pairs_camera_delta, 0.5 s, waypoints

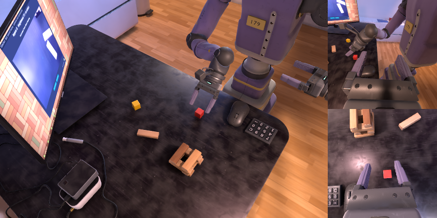R 124 -12 819, -40 89 21, -79 -46 41, 54. L 370 -109 693, -70 -49 52, 71 -57 41, 68. Camera 1459, -5 -62 -78

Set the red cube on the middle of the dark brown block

R: position x=+18 y=-19 z=+36 rotation rx=+0.7 ry=+0.5 rz=+0.2 | L: position x=+0 y=+0 z=+0 rotation rx=-0.1 ry=+0.0 rz=+0.0
